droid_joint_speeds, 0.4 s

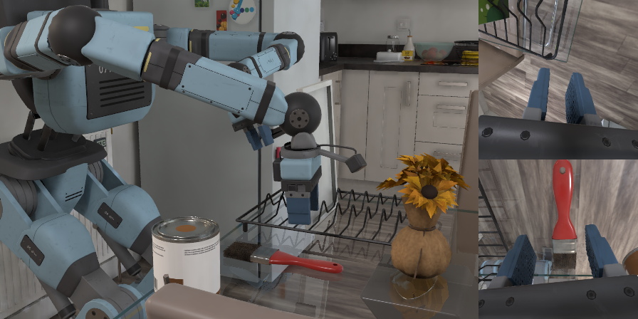R joints 99 32 -124 60 -65 66 14, 779 -356 865, 5 6 -100, 13 -99 -5, 60. L joints 88 21 -98 111 60 -84 4, 537 18 897, 42 0 -91, -91 0 -42, 23. Torso joints 205. Camera 1114 -1322 1201, -42 88 -23, 90 43 0

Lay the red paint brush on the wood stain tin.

[-0.15, -0.12, -0.05, -0.21, 0.00, 0.06, 0.22, 0.36, 0.00, 0.00, 0.00, 0.00, 0.00, 0.00, 0.00, 0.76, 0.000]
